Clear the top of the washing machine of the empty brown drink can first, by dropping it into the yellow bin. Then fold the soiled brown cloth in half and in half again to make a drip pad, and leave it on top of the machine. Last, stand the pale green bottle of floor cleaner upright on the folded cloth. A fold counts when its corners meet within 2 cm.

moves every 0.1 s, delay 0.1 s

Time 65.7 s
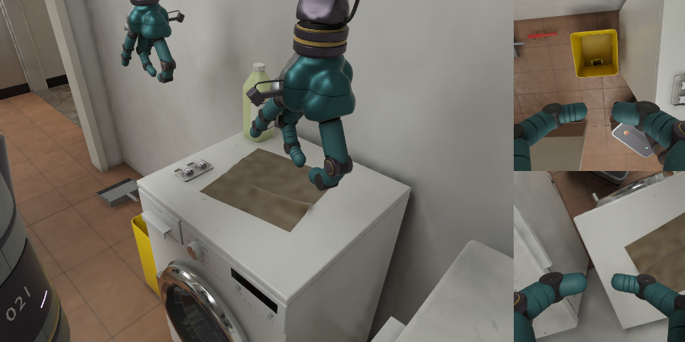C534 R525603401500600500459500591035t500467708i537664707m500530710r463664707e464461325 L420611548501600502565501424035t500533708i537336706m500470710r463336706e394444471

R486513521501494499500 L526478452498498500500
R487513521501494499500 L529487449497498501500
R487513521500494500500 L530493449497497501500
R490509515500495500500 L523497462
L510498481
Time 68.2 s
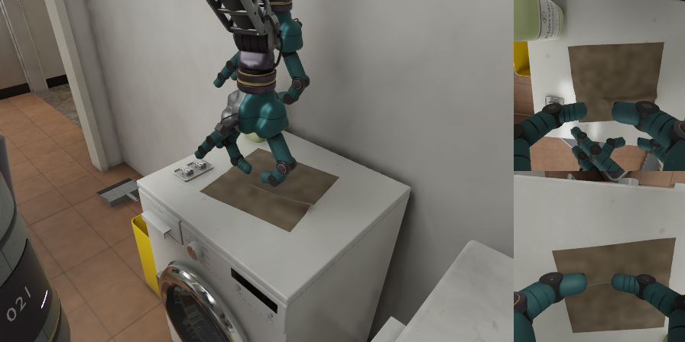C534 R501635443500600500423500564035t500467708i537664707m500530710r463664707e464486358 L513609494498600499579501439035t500533708i537336706m500470710r463336706e435451456

R492510510500496499500 L521545498501497497500
R493509508500497499500 L513544499
R493509507501497500500 L507541500501498497500
R495507506501497500500 L503535500
R497507504 L500530500501498498500
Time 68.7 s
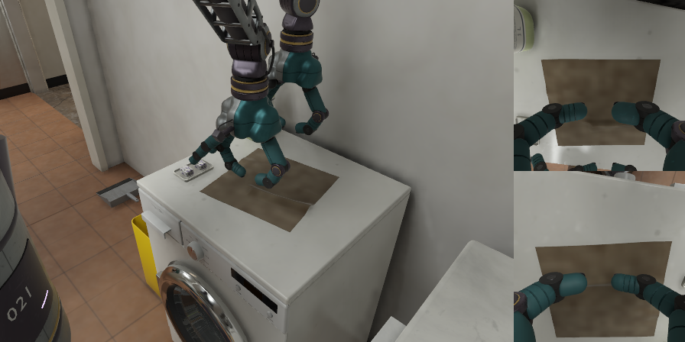C534 R497642449500600500419500559035t500467708i537664707m500530710r463664707e463491363 L525632493499600499582500442035t500533708i537336706m500470710r463336706e451468458

R497507502501498500500 L499524500e509518506
R498507500501498500500 L498519500e507516506
R499503500 L498511499e504511504
L498504499501499499500e503507502
R498498499500500499500
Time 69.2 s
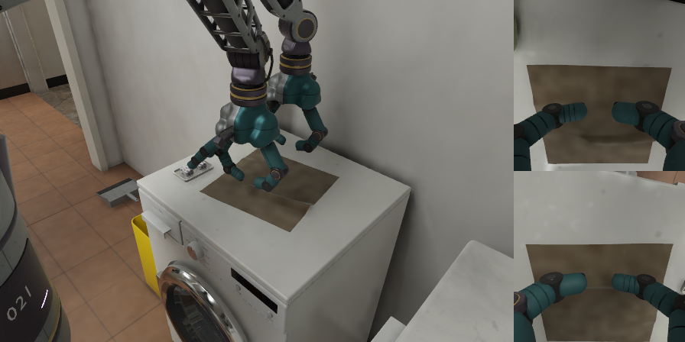C534 R497646451500600500417500556035t500467708i537664707m500530710r463664707e463495364 L525645493500600499583500444035t500533708i537336706m500470710r463336706e455476460

hold
hold
hold
R500502499 L499501499
R502515500 L499515498500501500500
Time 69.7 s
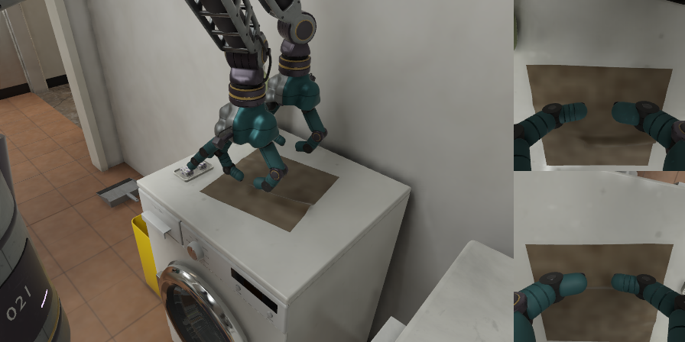C534 R496646451500600500417500556035t500467708i537664707m500530710r463664707e463494365 L525645493500600500583500444035t500533708i537336706m500470710r463336706e455476460

R504529501 L500529498500502500500
R505535501500501500500 L501536497
R504531501501501500500 L501532498501501499500
R501523500 L500523497
R498515499 L499514498
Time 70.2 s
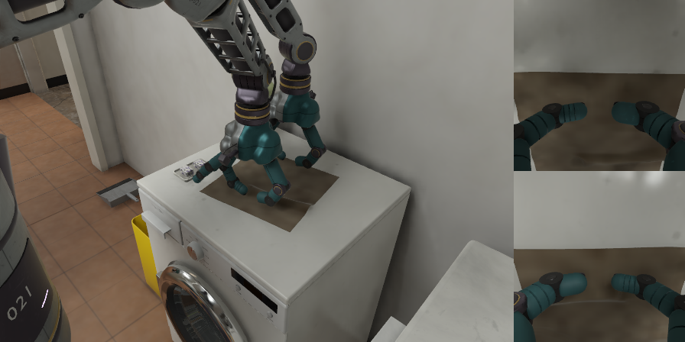C534 R499660452499600499418500557035t500467708i537664707m500530710r463664707e464506368 L526660492499600499582500443035t500533708i537336706m500470710r463336706e460486461

R498507499 L498507498
L499502499
L500501499
R499501498t500499501m500501502 L500501499
R499500498m500502502 L499501499
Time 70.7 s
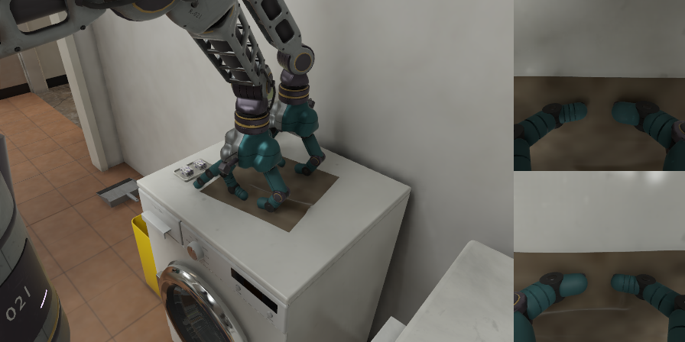C534 R499663452500600500418500557033t500468707i537664707m500529709r463664707e464509369 L526664492500600500582500443035t500533708i537336706m500470710r463336706e462489461

Rt500499502 L498501499
Rm500502502 L498501499
hold
Rm500502502
Lm500499502
Lt500501501
Rt500498502m500503503
Rt500502501m500498502 Lt500498500m500502501
Rt500504501m500496501 Lt500495501m500504501
Rt500505500m500495500
Rt500504500m500495500 Lm500504501
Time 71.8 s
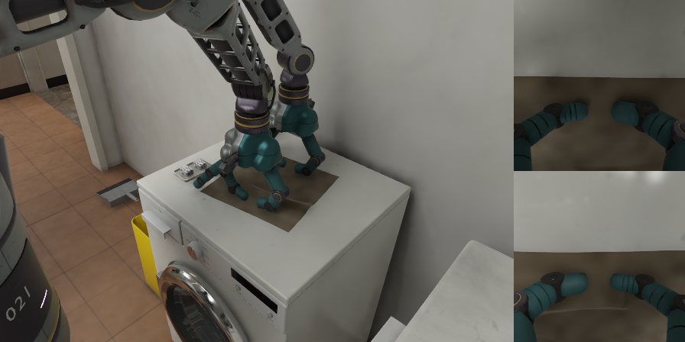C534 R499663452500600501418500557030t500469708i537664707m500527710r463664707e464508368 L526665492501600500582500443030t500531707i537336706m500472710r463336706e462489461

R498500498t500503500m500495500 L498500499t500497500m500504500
Lm500504500
Rt500503501m500496501 Lt500497500m500504500
R499500499m500496501 Lt500497501m500504501
Rt500503501m500496501 L498500498t500497501m500504501
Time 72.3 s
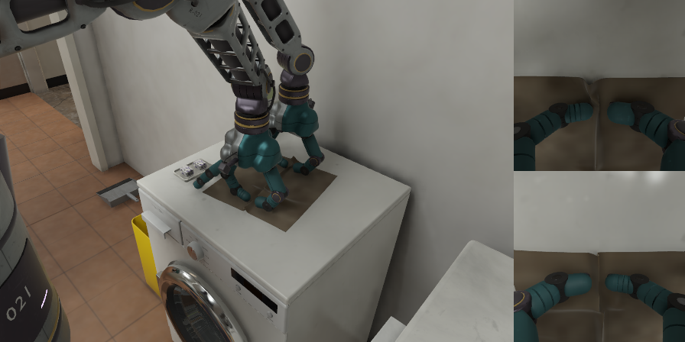C534 R499663452500600500418500557018t500474707i537664707m500520710r463664707e464508368 L526665492501600500582500443019t500526707i537336706m500479710r463336706e462489461

Rt500504500m500495500 L498501498t500496501m500504501
Rt500504500m500495500 Lt500496500m500504500
Rt500504500m500495500 L498501499t500496500m500504500
Rt500504500m500496500 Lt500496500m500504500
Rt500504501m500496501 L498500499m500504501
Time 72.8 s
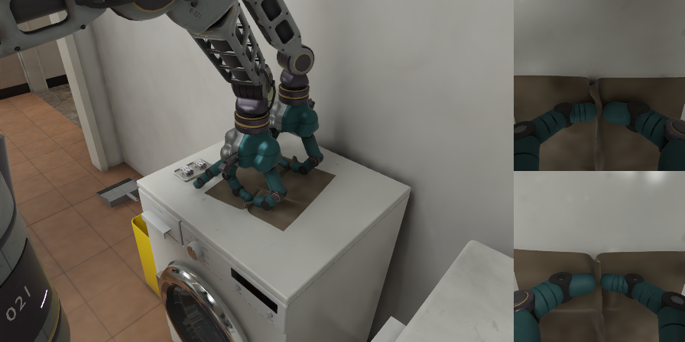C534 R499663452500600500418500557005t500480707i537664707m500513710r463664707e464509368 L526665492501600500582499443007t500520707i537336706m500485710r463336706e462489461

Rt500504501m500496501 Lt500497501m500504501
Rt500499500m500499500 Lt500497501m500504501
Rt500502499i500497503m500495498r500497503 Lt500496501m500504501
Rt500504498i500490508m500493496r500490508 Lt500499499i500501501m500502499r500501501
R499500498t500505498i500490508m500492496r500490508 Lt500497498i500507506m500505497r500507506
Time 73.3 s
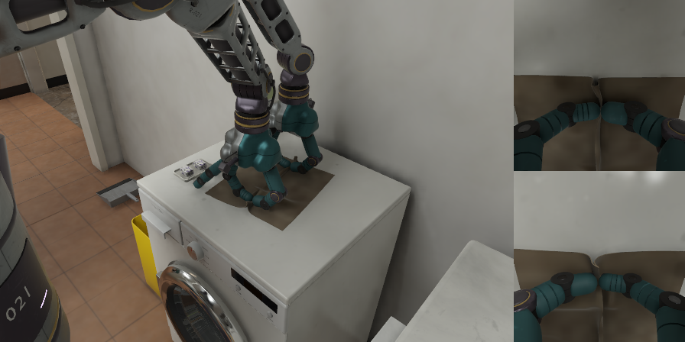C534 R499663452500600501418500557001t500482708i537664707m500511711r463664707e464509368 L526664492501600500582500443000t500517708i537336706m500489711r463336706e462489461

Ri500490508r500490508 Lt500495497i500510508m500508496r500510508
Ri500490508r500490508 Li500510508r500510508
Ri500490508r500490508 Li500510508r500510508
R500501497t500504498i500490507r500490507 Li500510507r500510508
Ri500490507m500494497r500490507 Li500510507r500510507
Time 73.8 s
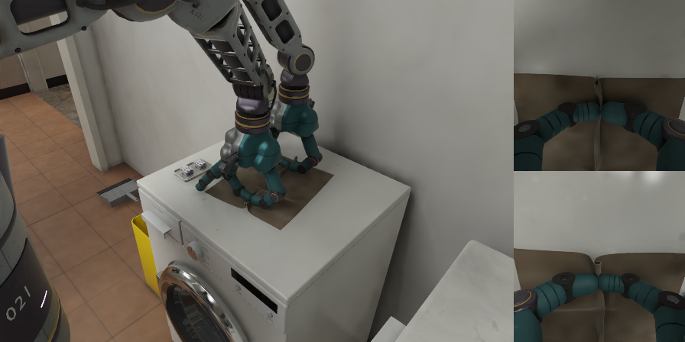C534 R498663452499600502418498557000t500484707i537653716m500508709r463653716e465509368 L525664493500600501582501443000t500517708i537345714m500490710r463344713e462489461

R500501497i500489507r500489507 Li500511507r500510507
Ri500489507r500489507 Li500511507r500511507
Ri500489507r500489507 Li500511507r500511507
Ri500489507r500489507 Li500511507r500511507
R501501497i500489507r500489507 L501501497i500511507r500511507
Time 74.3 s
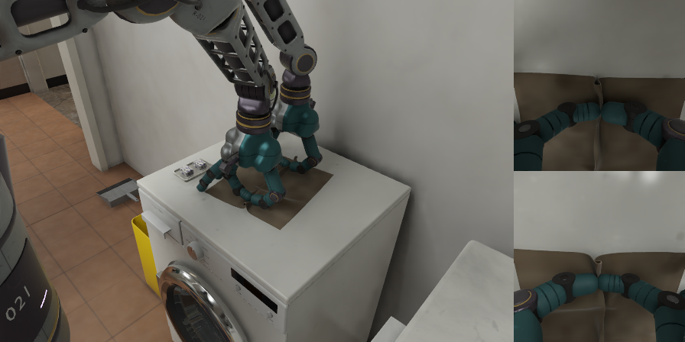C534 R498663452497600503418496557000t500484707i537647720m500508710r463647720e466509366 L525664493498600502582503443000t500517708i537352718m500490710r463350718e463490459

L501501497i500511507r500511507
Ri500489507r500489507 Li500511507r500511507
Ri500489507r500489507 Li500511507r500511507
hold
Ri500489507r500489506 Li500511506r500511507
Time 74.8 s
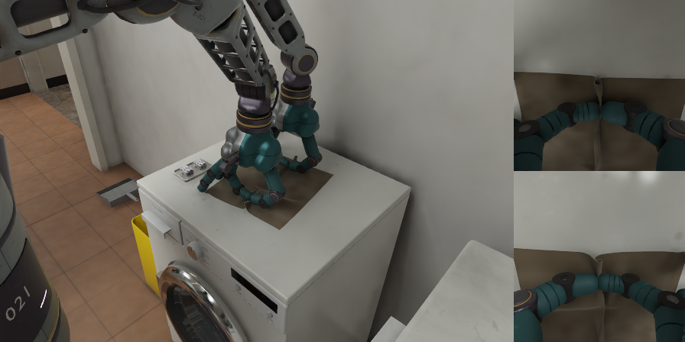C534 R498662452497600503418496557000t500484707i537644722m500508710r463644723e466509366 L525664493497600503582504443000t500517708i537355721m500490711r463354720e464490459

R502503496i500490506r500490506 Li500511506
Ri500491505r500490506 Li500511506r500511506
Ri500492505r500489506 Li500511506r500511506
Ri500491505r500490506 Li500511506r500511506
Ri500490506r500490506 Li500511506r500511506
Ri500491505r500489506 Lm500508496r500511506
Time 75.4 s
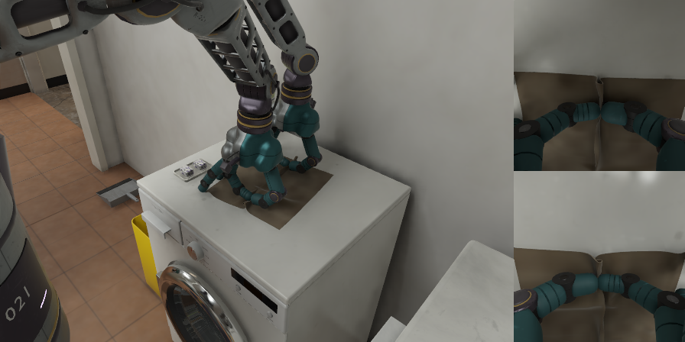C534 R498662452496600503418495557000t500484707i537642723m500508710r463642724e467509366 L525664493497600503582505443000t500517708i537359723m500489711r463357722e464490458

Ri500491505r500490506 Lr500511506
hold
Ri500490506r500490506
Ri500489506r500491505
hold
Ri500490506
Ri500489506r500490505
hold
Ri500490506r500489506
Ri500490506r500489506
hold
Ri500491505r500489506
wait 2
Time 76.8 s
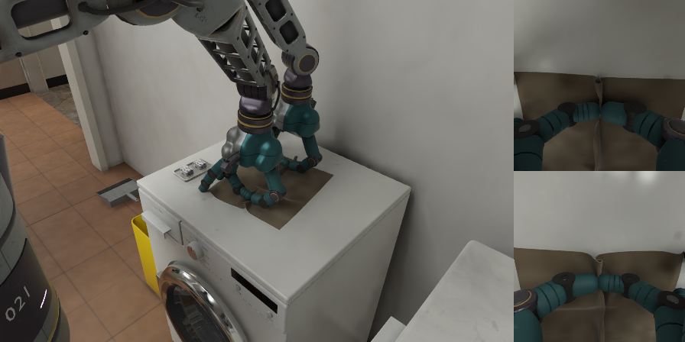C534 R498662452496600504418495557000t500484707i537640724m500508710r463640725e467509365 L525664493496600503582505443000t500517708i537359723m500489711r463358722e464490458

Rr500489506
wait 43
R501498496494501494500 L501497496495501494500
R501492497493501492500 L500492497493501493500
R500486498i500491505r500489506 L500485498i500510505
R499484498i500492504r500489506 L498483499i500509505r500509505
R498488497i500494503r500492504 L500487497i500508504r500508504
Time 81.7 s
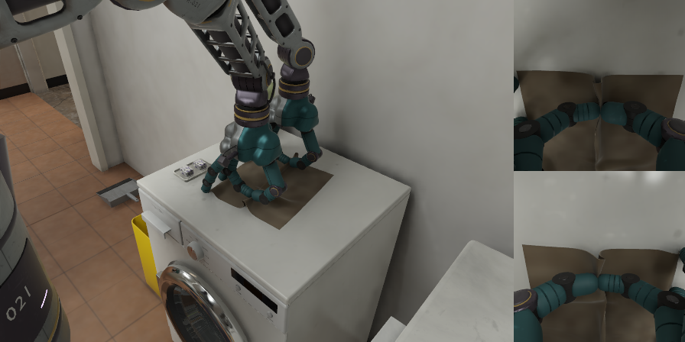C534 R499658452501600500419501558000t500484707i537633729m500508710r463632729e464506368 L526660492501600499581499442000t500517708i537367727m500489711r463366727e461487461

R499493499i500495502r500495502 L498493499i500506504r500507504
Ri500495502r500497501 Li500505503r500507504
hold
R499498499i500497501r500499500 L499498499
hold
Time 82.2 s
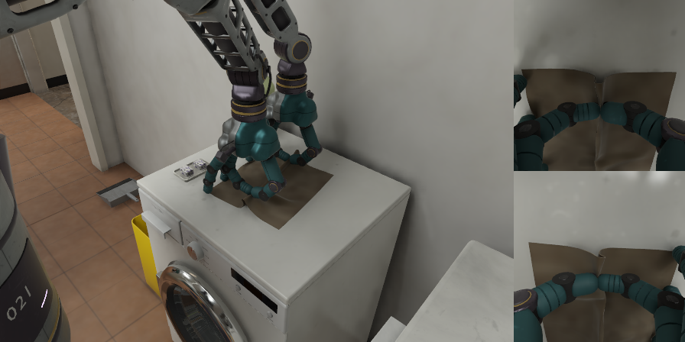C534 R498656452503600498418503558000t500484707i537626732m500508710r463625732e462503370 L525658493502600497582496442000t500516708i537375732m500489711r463376732e458484463

hold
hold
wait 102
R500488498501500501500 L500488498502500501500
R501478495502500502500 L501477495503500502500
R504468489 L505467488
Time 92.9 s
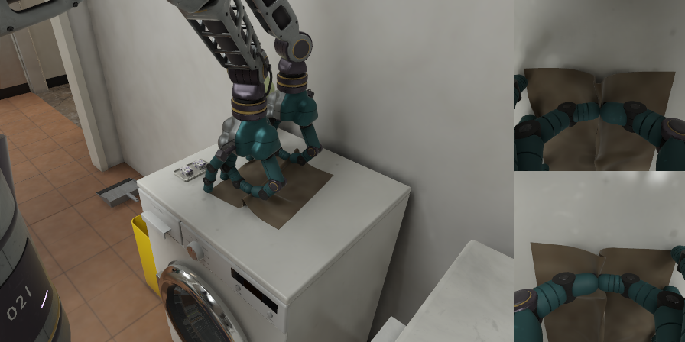C534 R499654452502600499418502558000t500484707i537624732m500508710r463625732e462502369 L526656492502600499581498442000t500516707i537375732m500489711r463376732e458483462

R505467482500501501500 L507466482
R505470480500506501500 L514470473500506501500
R505477477500512501500 L521477464500512501500e507496486
R505483475499515501500 L525482458500515501500e510500485
R506484475499516500500 L525485456501516500500e512502483
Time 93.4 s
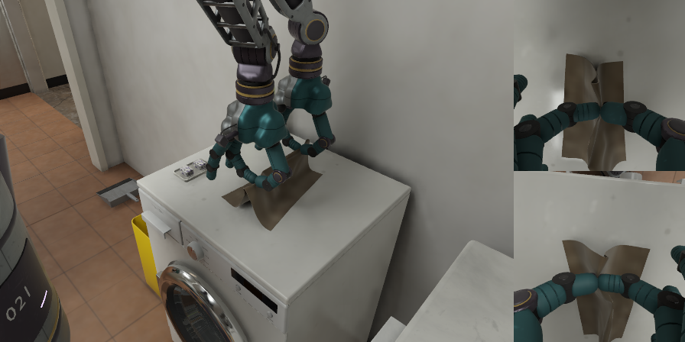C534 R501640442501600500425501567000t500484707i537624732m500508710r463625732e464489359 L533642480501600500575499434000t500516707i537375732m500489711r463376732e458474454

R506484476499516500500 L525485454500517500500
R505484476499516501500 L524484453500516500500
R507485476499516501500 L523484455500516500500
R508485477499516501500 L523485454500516500500
R508486478499515500500 L521486455500515500500
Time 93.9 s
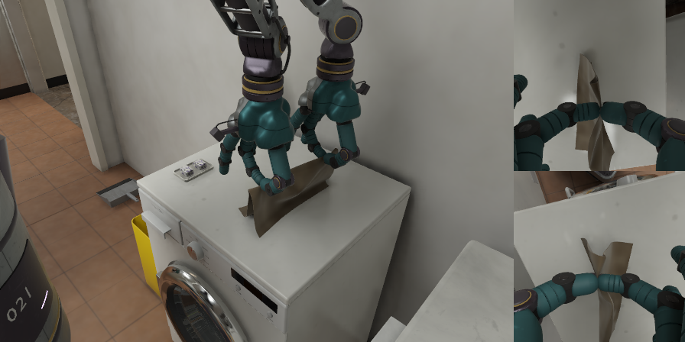C534 R505633430501600500448500586000t500484707i537624732m500508710r463625732e463479352 L546635457501600500552500414000t500516707i537375732m500489711r463376732e463472444

R508486480499514500500 L520485456500514500500
R507487482499513500500 L516487461499513500500
R506488484499511501500 L514488466499511499500e508506493
R505491488499509501500 L510492473499509499500e507507495
R504493490499506500500 L508493480500506499500e506506495
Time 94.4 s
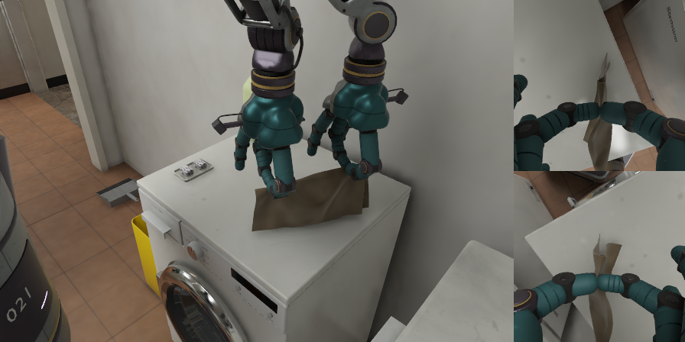C534 R510628421501600500470500595000t500484707i537624732m500508710r463625732e463472346 L556629437500600500530500405000t500516707i537375732m500489711r463376732e467471435

R501496494499503500500 L504495488499503500500
hold
R499498499
hold
hold
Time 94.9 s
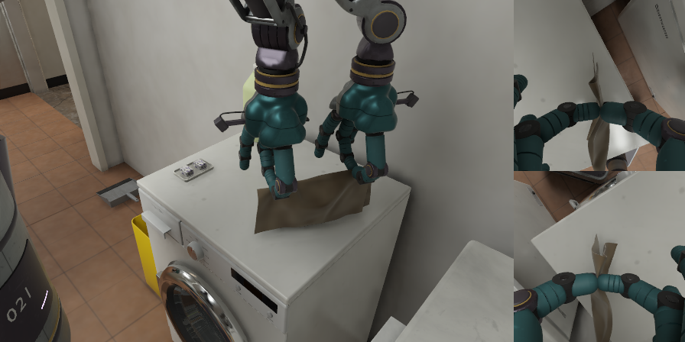C534 R511627420500600499474501597000t500484707i537624732m500508710r463625732e462471345 L558628433500600500526500403000t500516707i537375732m500489711r463376732e468472434

hold
hold
R499498499 L498498500
hold
hold
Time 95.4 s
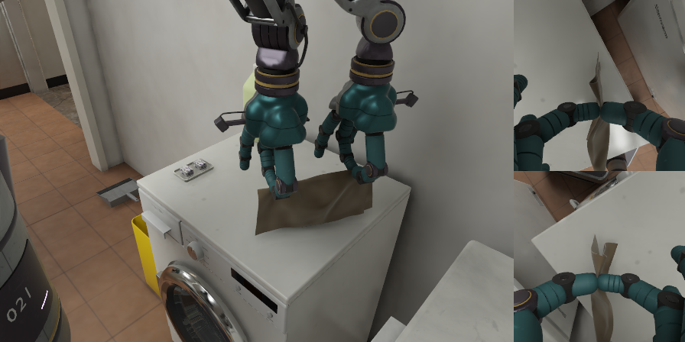C534 R511627419500600499474501597000t500484707i537624732m500508710r463625732e462471345 L557628433500600499526499403000t500516707i537375732m500489711r463376732e468472434

hold
L498497499501501500500
hold
hold
L499498499
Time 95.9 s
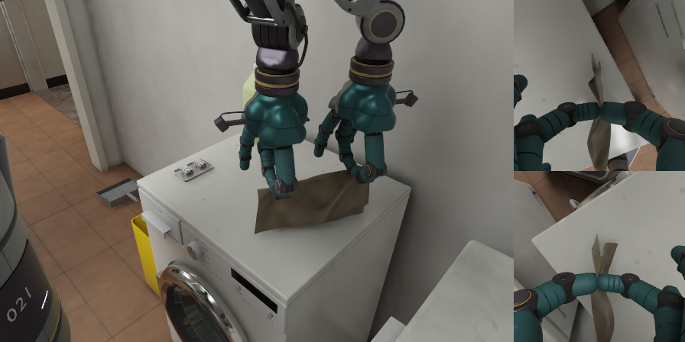C534 R511627419500600499474501597000t500484707i537624732m500508710r463625732e462471345 L557628433500600500525500403000t500516707i537375732m500489711r463376732e468471434

hold
hold
hold
hold
hold
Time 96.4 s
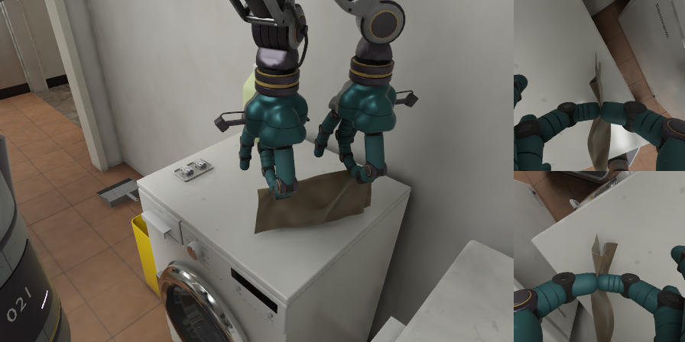C534 R511627419500600499474501597000t500484707i537624732m500508710r463625732e462471345 L557628433500600500525500403000t500516707i537375732m500489711r463376732e468472434

hold
hold
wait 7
R499499498501496499500 L498497505500495499500
R500500497502491498500 L496495512501490498500
R501500495502489498500 L494494516501488497500
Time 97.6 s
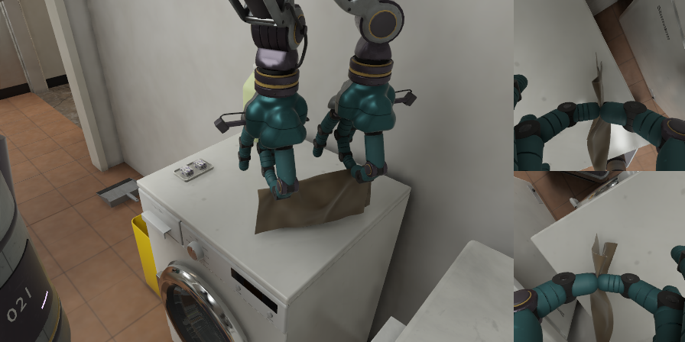C534 R511627419501600500470500595000t500484707i537624732m500508710r463625732e463471345 L557628435501600500530500405000t500516707i537375732m500489711r463376732e468471434

R502499495502488497500 L493494514501488497500
R501499496501488497500 L492495514502489497500
R501500496501488497500 L492495513502489497500
R501500496502489498500 L491495513502489497500
R501500495502489498500 L490495513502488498500
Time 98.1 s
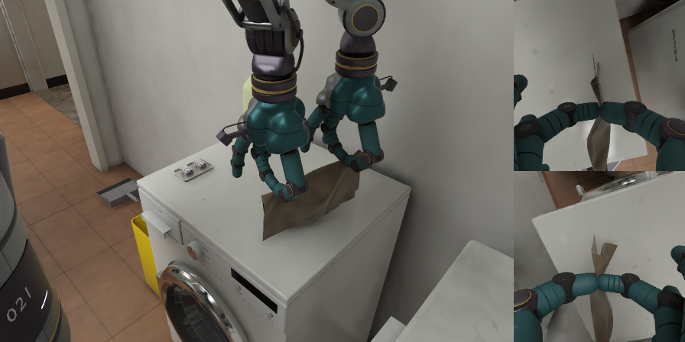C534 R513628418506600503450500587000t500484707i537624732m500508710r463625732e464469341 L554626443506600503550500413000t500516707i537375732m500489711r463376732e464466434

R502500496502489497500 L490494513502488498500
R501499496502489497500 L489495511502488498500
R501500496502488498500 L487495511502489498500
R501499496502489498500 L488495509502490498500
L493495505502493499500
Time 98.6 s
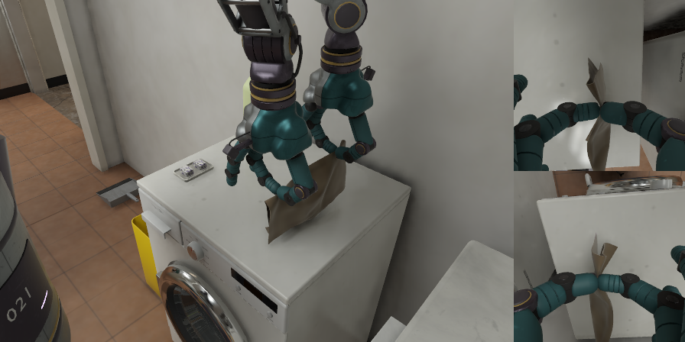C534 R514629416508599507433500574000t500484707i537624732m500508710r463625732e465468336 L548625450509599508567500426000t500516707i537375732m500489711r463376732e461461432

R499498498501498499500
hold
hold
L498498499
hold
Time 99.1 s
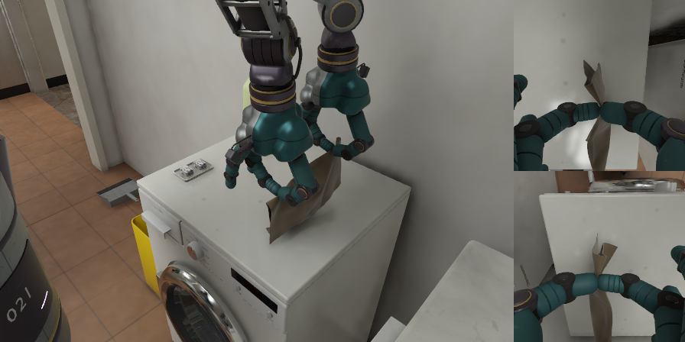C534 R514629416509599509430500571000t500484707i537624732m500508710r463625732e466468334 L548624451509599509570501429000t500516707i537375732m500489711r463376732e460459430

hold
hold
hold
hold
hold
